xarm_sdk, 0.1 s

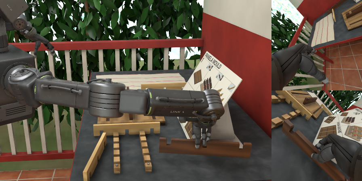R 492 -544 865, 0 -1 -100, 61 79 -1, 7, tips 14 29 104, 17 50 105, 4 49 105, -10 44 102, -23 46 92. L 360 407 1007, 0 0 -100, -100 0 0, 81, tips 13 10 103, 18 -89 104, 3 -89 105, -11 -90 102, -24 -88 86. Base. Camera -232 -1192 1392, 56 76 -34, 80 -59 -1
right.set_servo_cartesian([491.9, -543.6, 865.2, -179.4, 0.2, 142.6])
right.set_gripper_position(77)
right.move_thumb(13.6, 29.5, 103.9)
right.move_index(17.4, 49.6, 105.3)
right.move_middle(3.7, 49.1, 105.1)
right.move_ring(-10.4, 44.4, 102.2)
right.move_little(-23.1, 46.4, 92.2)
left.set_servo_cartesian([359.9, 406.6, 1007.2, 179.9, 0.0, -90.0])
left.set_gripper_position(850)
left.move_thumb(12.6, 10.3, 103.3)
left.move_index(17.8, -89.0, 104.3)
left.move_middle(3.3, -89.5, 105.3)
left.move_ring(-10.6, -90.1, 102.1)
left.move_little(-23.7, -87.8, 85.8)
base.move(0.0, 0.0, 0.0)

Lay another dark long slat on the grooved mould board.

right.set_servo_cartesian([489.9, -542.2, 869.0, -179.7, 0.2, 142.4])
right.set_gripper_position(0)
right.move_thumb(12.8, 43.4, 98.9)
right.move_index(17.0, 40.5, 102.1)
right.move_middle(3.2, 44.1, 103.1)
right.move_ring(-10.3, 44.1, 102.0)
right.move_little(-23.3, 46.2, 91.7)
left.set_servo_cartesian([360.0, 406.7, 1007.2, 180.0, -0.1, -90.0])
base.move(-0.1, 0.1, 0.0)
